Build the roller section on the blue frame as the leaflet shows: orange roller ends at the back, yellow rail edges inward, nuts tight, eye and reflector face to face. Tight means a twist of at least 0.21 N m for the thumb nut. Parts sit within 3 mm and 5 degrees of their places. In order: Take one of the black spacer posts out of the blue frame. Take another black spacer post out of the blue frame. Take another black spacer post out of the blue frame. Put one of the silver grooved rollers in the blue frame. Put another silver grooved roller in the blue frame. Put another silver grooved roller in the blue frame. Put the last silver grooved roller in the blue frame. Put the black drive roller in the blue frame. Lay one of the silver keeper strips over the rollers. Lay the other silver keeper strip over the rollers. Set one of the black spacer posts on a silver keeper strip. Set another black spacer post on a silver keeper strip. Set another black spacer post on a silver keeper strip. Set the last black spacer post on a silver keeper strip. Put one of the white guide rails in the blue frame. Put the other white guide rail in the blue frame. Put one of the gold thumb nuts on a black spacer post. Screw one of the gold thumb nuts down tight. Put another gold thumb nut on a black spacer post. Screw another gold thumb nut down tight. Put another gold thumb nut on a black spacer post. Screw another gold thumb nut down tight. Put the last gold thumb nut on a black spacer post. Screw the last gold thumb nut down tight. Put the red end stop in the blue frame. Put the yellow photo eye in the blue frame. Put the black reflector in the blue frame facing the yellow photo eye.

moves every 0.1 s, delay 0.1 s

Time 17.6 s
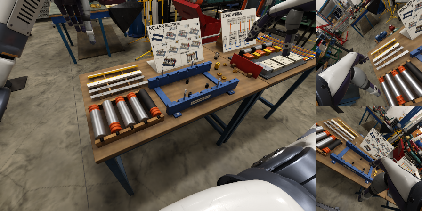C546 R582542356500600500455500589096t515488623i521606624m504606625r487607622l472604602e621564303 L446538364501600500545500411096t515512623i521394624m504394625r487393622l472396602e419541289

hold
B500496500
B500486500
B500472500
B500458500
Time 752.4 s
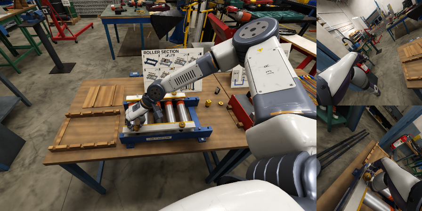C547 R474632342500600500401500483014t512533623i524564625m505559623r490543556l479542550e564537343 L367544273482591538541542419096t515512623i521394624m504394625r487393622l472396602e374554165

R499501499500510499500t504515496i499490497m500496499e484479496
R500501498500510499500e483480495 Le500500500
R500501497500510499500i498490497e489487496
R499501497500510499500i498489497m501497499e498497500
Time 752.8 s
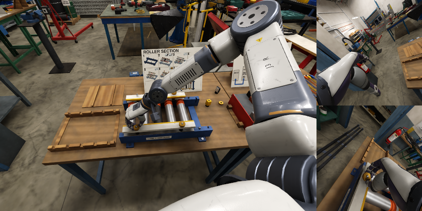C547 R475630343500600500400500497011t511534623i525564626m505557623r490543556l479542550e559528341 L367542273482591538541542419096t515512623i521394624m504394625r487393622l472396602e374554166

R499501496499514500500t506515495
R499501497499519500500m500496499
R500501498500523500500t508516495i498490497
R500501498501524500500
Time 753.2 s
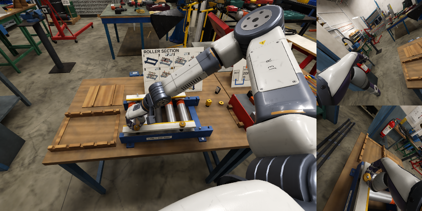C547 R475631342500600499401500516010t508534623i525562625m506557623r490543556l479542550e565534341 L367543273482591538541542419096t515512623i521394624m504394625r487393622l472396602e375553165

R500501497501528500500
R499501496500539500500e498530503
R499501496500549500500
R498501496500555500500t510512497m501498499e466522509
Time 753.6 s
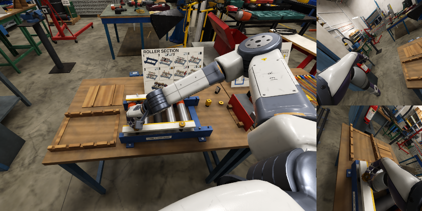C547 R475630343500600500415500553004t506539622i525562626m505554623r490543556l478542550e570547342 L367542273482591538541542419096t515512623i521394624m504394625r487393622l472396602e374553165

R497501496500556500500
R495501496500556499500i498489497e447518507
R495501496500555499500e446518504 Le500502501
R494501496500555499500t510506499m500498500
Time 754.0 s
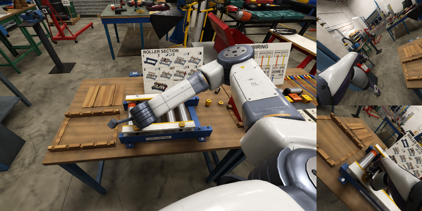C547 R475632343499600500475500597000t506545620i524559625m506553622r490543556l479542550e556556345 L367543273482591538541542419096t515512623i521394624m504394625r487393622l472396602e374553164

R494501495500553499500e451519498
R493501496500548499500i498493498m499495498e457509496 Le500500501
R493501496500539499500t512502501i498492498m499493498e463496496
R493501497500530499500m499493497e471489496
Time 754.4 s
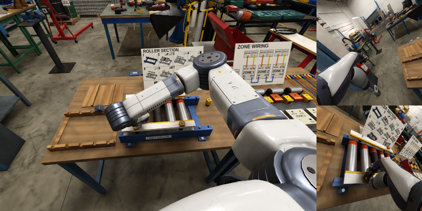C547 R475630343499600500545500589000t504552617i524557625m506556624r490543556l478542550e539560345 L367542273482591538541542419096t515512623i521394624m504394625r487393622l472396602e374553166

R493501497500521500500t512499502e479490497 Le500501499
R493501498499511500500t511499502i498492497m500492496
hold
hold
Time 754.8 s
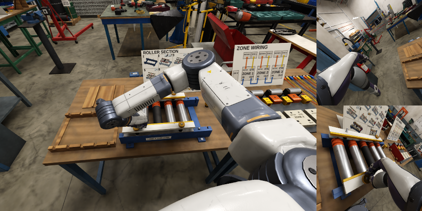C546 R475632342500600501571500571000t507556616i524556625m505559626r490543556l478542550e531558345 L367543273482591538541542419096t515512623i521394624m504394625r487393622l472396602e374554165

Rt506495504
hold
Rl500500501
Ri499493498
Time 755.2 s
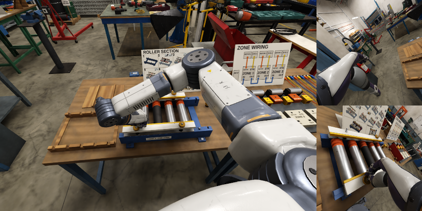C547 R475631343500600500571500570000t513558616i523555624m506559626r490543556l478542550e531557344 L367543273482591538541542419096t515512623i521394624m504394625r487393622l472396602e374554165

hold
hold
hold
hold
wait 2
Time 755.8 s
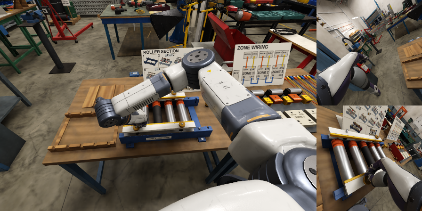C547 R475631343500600501571500570000t515559616i524554625m506558626r490543556l478542551e531557344 L367543273482591538541542419096t515512623i521394624m504394625r487393622l472396602e374554165

R497501498
R498501500
R499499501
R500498502m499490496
R500495501500497500500t501491504i499498499m500494497r500499502l501499501
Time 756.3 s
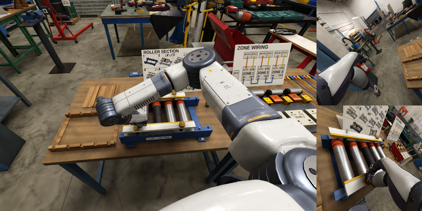C546 R476631344500600500571500571000t515557617i523552624m506556625r490543556l478542551e532557345 L367543273482591538541542419096t515512623i521394624m504394625r487393622l472396602e374554165

R499492499500494500500t501483506i500505501m500501499r500498506l501499503
R498490498500490500500t500467507i501519502m501516500r500499506l500498504
R497491497500486499500t500467506i501516501m500518500r500498508l501498507
R497494496500482499500t501468504i500516500m500517500r500499505
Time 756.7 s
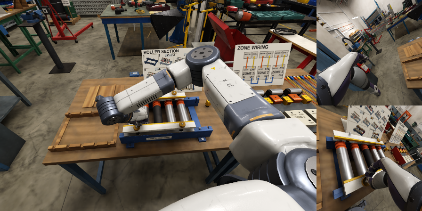C547 R476628344499600501564500577006t515541622i524562625m506563625r490541561l478540555e534555345 L367543273482591538541542419096t515512623i521394624m504394625r487393622l472396602e374554165

R497499494499480499500t500474502m500507500r500499504e506491501
R498499497500480500500t500492500l500500501
R499500497500480500500t500501500
R500501497500480500500t500505500
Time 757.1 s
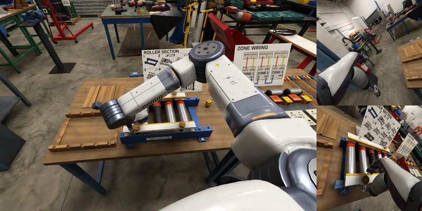C546 R475628342499600500541500591043t515515624i523573625m506574625r490540566l479539559e537552345 L367544273482591538541542419096t515512623i521394624m504394625r487393622l472396602e375554165

R500501498500480500500
R500503500500480500500
R500505501500480500500
R500506501500482500500e512495500
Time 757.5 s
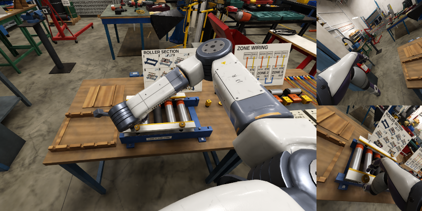C546 R474629342500600500515500599039t516519624i523573625m506574625r490540566l479539559e542550346 L367544273482591538541542419096t515512623i521394624m504394625r487393622l472396602e375554165

R500506500500484500500 Le500501501
R500507500500488500500
R499506500500491500500
R500507499500495500500
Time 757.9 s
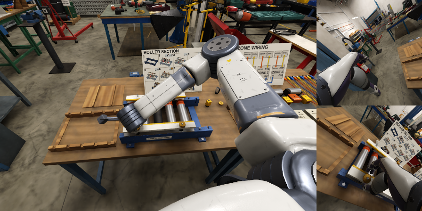C546 R474631342500600500494500600039t516520624i523573625m506574625r490540566l479539559e546548346 L367543273482591538541542419096t515512623i521394624m504394625r487393622l472396602e375554165

R500504501
hold
Rm500500501
hold
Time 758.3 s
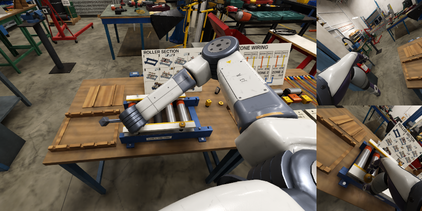C546 R474632342500600500491499600039t516520624i523573625m506574625r490540566l479539559e547549346 L367543273482591538541542419096t515512623i521394624m504394625r487393622l472396602e375554165

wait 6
R501499498
R501498497
R500497498
hold
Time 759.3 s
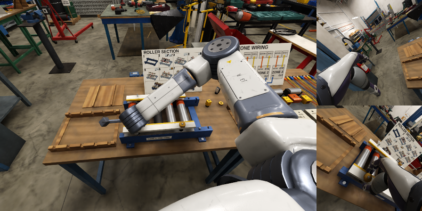C547 R475632341500600500491500600039t516520624i523573625m506575626r490540566l479539559e547549346 L367543273482591538541542419096t515512623i521394624m504394625r487393622l472396602e375554165

R499498500
R500499500
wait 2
Rt499504500i500496500m500494499
hold
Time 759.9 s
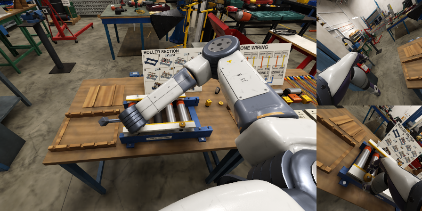C546 R475631341500600500491500600039t516520624i523573625m506574626r490540566l479539559e547549346 L367543273482591538541542419096t515512623i521394624m504394625r487393622l472396602e375554165

Rt500504500m500495500
Rt500504500i500496500m500496500
Rm500496500
Rt500504500i500496500m500495500
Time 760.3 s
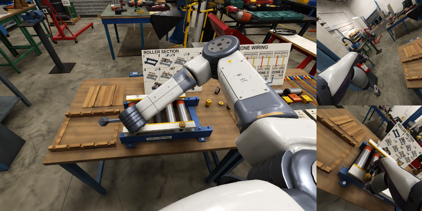C546 R475631341500600500492500600029t515524624i523569625m506568625r490540566l479539559e547549346 L367543273482591538541542419096t515512623i521394624m504394625r487393622l472396602e375554165

Rt500504500i500501500m500501500
Rt501500500i500501500m500499500
Rt501515496i499493498m500492497r500500498l500500499
Rt503529489i498485495m499484493r500500497l500500497
Rt504539482i498479493m499479490
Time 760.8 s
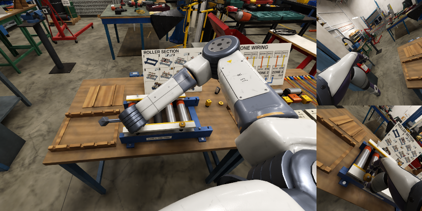C546 R475631341500600500492500600023t515528624i523567625m507566625r490540565l479539559e547549346 L367543273482591538541542419096t515512623i521394624m504394625r487393622l472396602e375554165

Rr500500497
Rm499480491r500500497l501501498
Rl501501498
Rt504531487i497485495m499483493r500500497l501501498
Rt503526490i497487496m500485494l500500498
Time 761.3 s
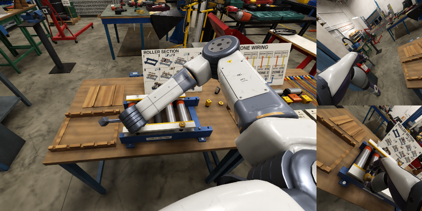C546 R475631341500600500492500600021t515529624i525565625m506565625r490540562l479540556e547549346 L367543273482591538541542419096t515512623i521394624m504394625r487393622l472396602e375554165

Rr500501497l500500498
Rl500500498
hold
Rm499485494r500501498l500501499
hold
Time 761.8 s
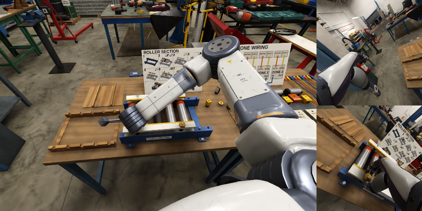C546 R475631341500600500492500600022t515529624i524566625m506565625r490541557l479541552e547549346 L367543273482591538541542419096t515512623i521394624m504394625r487393622l472396602e375554165

hold
R500501499
R500503497r500501499l500501499
R500503496
R501503495t504528489i497485495m500484493r499502499
R501503494t504531487i497483494m500482492
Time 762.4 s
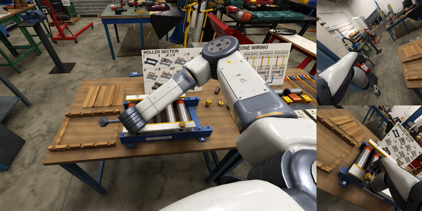C547 R474631341500600501492499600021t515529624i524566625m506566625r490542556l478542551e546549346 L367543273482591538541542419096t515512623i521394624m504394625r487393622l472396602e374554165

R502503493t505535484i497480493m499480490
Rt505536483i497479492m499479490
Rm499478490
Rt504534484i497478492
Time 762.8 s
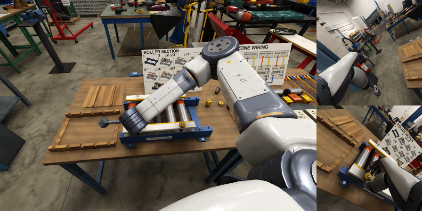C547 R475631340499600501492498600021t516531623i524567625m505566625r489543556l478542551e547549345 L367544273482591538541542419096t515512623i521394624m504394625r487393622l472396602e375554165

hold
hold
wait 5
R500503495498506500500t502534485i495477492
R499502495498513500500
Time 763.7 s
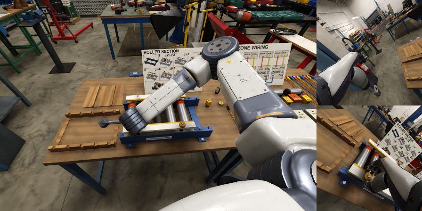C547 R475631340499600502492498600020t517531623i526567625m506566625r489543556l478542551e546550346 L367543273482591538541542419096t515512623i521394624m504394625r487393622l472396602e375554165

R499502494499517499500
R499503494499516499500e482506499
R499503494499511500500
hold
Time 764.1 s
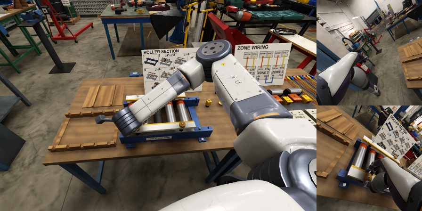C547 R474631340500600501509499600021t516531623i524567625m505566625r489543556l478542551e542552345 L367543273482591538541542419096t515512623i521394624m504394625r487393622l472396602e375554165

hold
hold
hold
hold
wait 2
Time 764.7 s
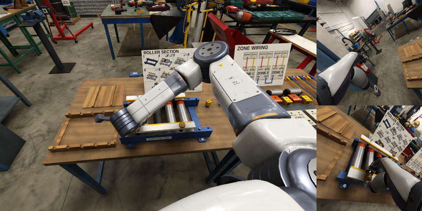C547 R474632340499600501516499599021t515531623i524567625m505567625r489543556l478542551e540552345 L367544273482591538541542419096t515512623i521394624m504394625r487393622l472396602e375554165

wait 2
R499502495498507499500
R499502495498514499500
R498503495499517500500
R498503495499516500500
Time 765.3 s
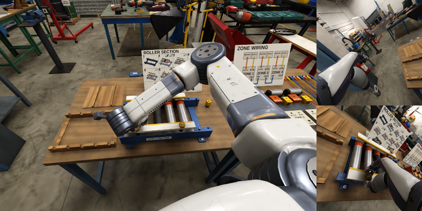C547 R474632340500600501528499596021t515531623i524567625m505567625r489543556l478542551e539554345 L367544273482591538541542419096t515512623i521394624m504394625r487393622l472396602e375554165

R498502495499510500500
Rt503533485i496476491m500477489
hold
R499502495499500500500
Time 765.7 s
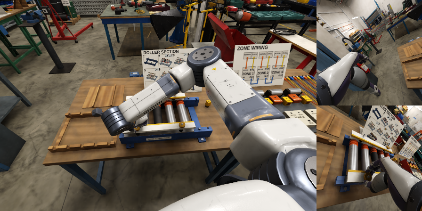C547 R474632340500600501539499592021t515531623i524567625m506567625r489543556l478542551e536556345 L367544273482591538541542419096t515512623i521394624m504394625r487393622l472396602e375554165

hold
hold
hold
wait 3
R497502494499507500500e493502499
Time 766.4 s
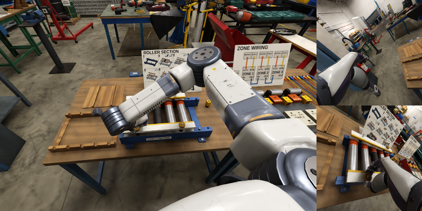C547 R474632341500600501540499592021t515531624i524567625m508567625r489543556l478542551e536556345 L367544273482591538541542419096t515512623i521394624m504394625r487393622l472396602e374554165

R497503495499514500500 Le499502501
R497503495499517500500
R497502495499515500500t505533485e491507498
R497502495499510500500 Le500500501
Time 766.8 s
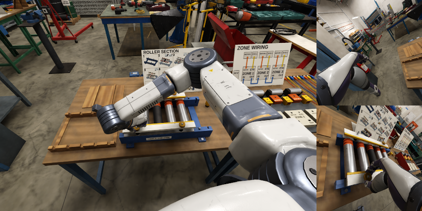C547 R474631341500600501555499583021t514531623i524567625m508567626r489543556l478542551e533557344 L367544273482591538541542419096t515512623i521394624m504394625r487393622l472396602e374554165

hold
R498502495
hold
hold
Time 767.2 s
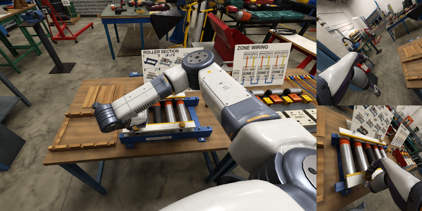C547 R474632341500600501560499580021t514531623i524567625m508567625r489543556l478542551e532558344 L367543273482591538541542419096t515512623i521394624m504394625r487393622l472396602e374554165

Rt506533485
hold
hold
hold
hold
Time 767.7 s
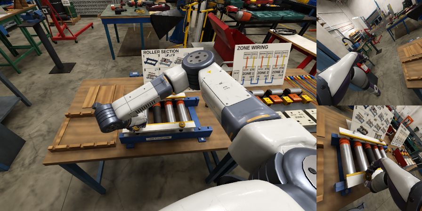C547 R474632341500600501560499580021t515531624i524567625m508567625r489543556l478542551e532558344 L367543273482591538541542419096t515512623i521394624m504394625r487393622l472396602e374554165

R498502498
R499502500
R500502502499500501500
R501502503e503497501
R500502503t505535484i497478491 Le500500500
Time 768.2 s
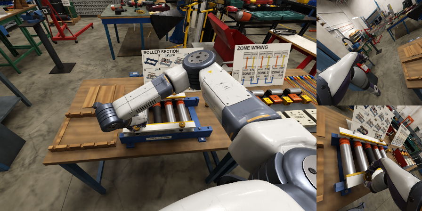C546 R474632341500600501560499580021t515529624i523566625m508566625r489543556l478542551e533558345 L367544273482591538541542419096t515512623i521394624m504394625r487393622l472396602e374554166

hold
Rt506538483i497480492m498481490
hold
hold
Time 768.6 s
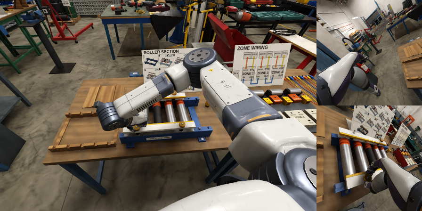C546 R475632342500600500560500580021t515528624i523564625m508564625r489543556l478542551e533557345 L367543273482591538541542419096t515512623i521394624m504394625r487393622l472396602e374554166

Rt503521494i499490497m498490496
Rt500501500i501500500m500499500
Rt500498500i500502500m500502500
R500502501t500496500i500504500m501504500
Rt500492500i500509500m500508500r500499502l500499501
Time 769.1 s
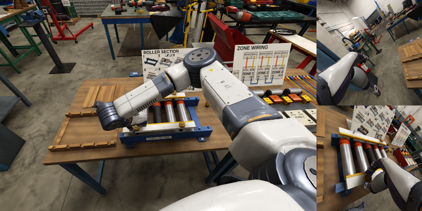C546 R474632342499600500560500580026t515525624i523566625m507566625r489543556l478542551e533557345 L367543273482591538541542419096t515512623i521394624m504394625r487393622l472396602e374554166

Rm500509500r501496504l501497503
Rt500496500i500504501m499506501r500499505l500499505
Rt501500500m499502501r500499505l501499505
R500500500500496500500r500500506l501499505
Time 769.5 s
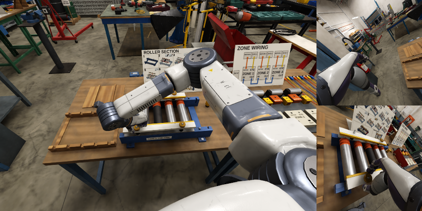C546 R475632342500600500560500580040t515518624i524574625m507574625r490540559l478540554e533557345 L367544273482591538541542419096t515512623i521394624m504394625r487393622l472396602e375554165

R500501500500488500500t500501500l501499504
R500501500500478500500t500501500
R501501500500469500500r500500501
R500501500499461500500
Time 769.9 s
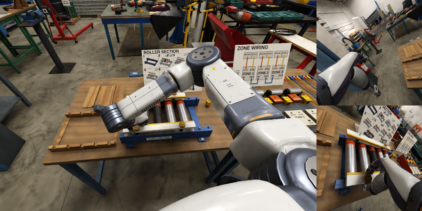C546 R475632342500600501543500590038t515520624i523573626m506573625r490540565l478539559e535555345 L367544273482591538541542419096t515512623i521394624m504394625r487393622l472396602e375554165

R500501500499454500500i500501500e533484502
R499501500500449500500
R500501499500447500500e544483499
R500501499500446500500
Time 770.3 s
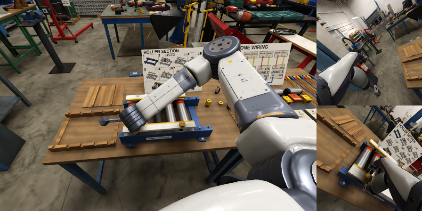C546 R474631342500600500490500599038t515520624i523574626m506573625r490540566l478539559e547549346 L367543273482591538541542419096t515512623i521394624m504394625r487393622l472396602e374554166

R501500499499446501500
R501501499499446501500e543492492
R500501498499446500500i501495499
R500502500499455500500
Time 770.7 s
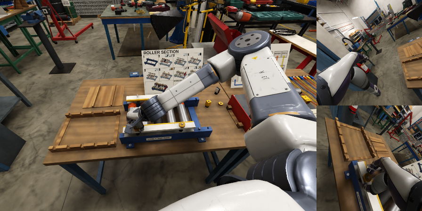C546 R474632342501600501420500560039t515520624i523575626m506574626r490540566l478539559e564545344 L367544273482591538541542419096t515512623i521394624m504394625r487393622l472396602e374554165

R499502500499471501500
R499501500499483501500
R500501500500489500500
R500501501500490500500
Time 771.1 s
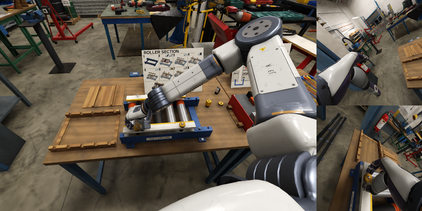C546 R475632341500600500403500524038t515520624i523573625m506573625r490540566l478539559e566537342 L367544273482591538541542419096t515512623i521394624m504394625r487393622l472396602e375554165

R500502501499490500500
R500502501499489499500
R501502501500489499500e482482497
R500501501501490500500e495497499
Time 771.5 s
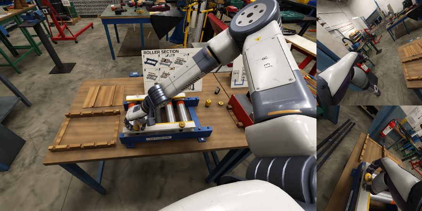C546 R475632342500600500400500510038t515520624i523573625m506573625r490540566l478539559e559528342 L367544273482591538541542419096t515512623i521394624m504394625r487393622l472396602e374554165

R501501501500490500500
R500502501500486500500
R500502500500480500500
R501502500499476500500e533560504
